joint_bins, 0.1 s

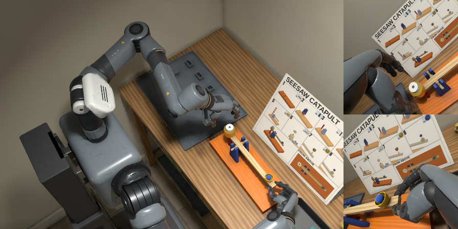R joints -11 52 11 104 107 -56 26, 508 -336 114, 2 93 -37, 97 -11 -23, 6, tips 16 29 123, 24 58 125, 6 45 63, -14 43 56. L joints 86 43 -76 127 54 -89 97, 480 -62 247, 1 0 -100, -99 11 -1, 70, tips 17 -3 124, 28 -90 125, 6 -90 124, -13 -40 67. Torso joints 631. Camera -1 -751 1562, 21 52 -83, 85 -52 -11

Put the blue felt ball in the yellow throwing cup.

128 128 128 128 128 128 128 0 128 128 128 128 128 128 128 128 128 128 128 128 123 141 131 139 127 128 129 186 128 128 128 128 128 128 128 128 128 128 128 128 128
